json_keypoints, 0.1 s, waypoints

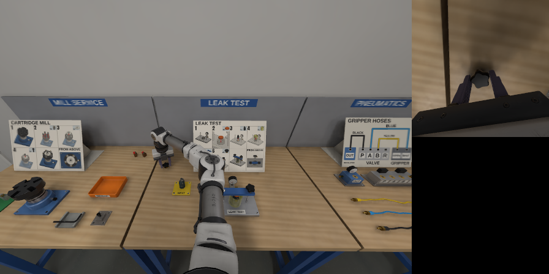R 851 244 12, 1 1 -100, 35 -94 -1, 38. Base. Head 0 34. Camera 258 0 624, 82 0 -57, 0 -100 0
{"arm": {"points": [849.9, 242.1, 132.0, 840.3, 271.0, 12.3, 860.9, 216.3, 11.7]}, "base": [0.0, 0.0, 0.000], "head": [0.000, 0.602]}

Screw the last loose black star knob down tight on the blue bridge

{"arm": {"points": [851.0, 242.6, 132.2, 848.0, 253.7, 12.3, 855.0, 234.9, 12.1]}, "base": [-0.6, -0.2, 0.000], "head": [0.003, 0.591]}
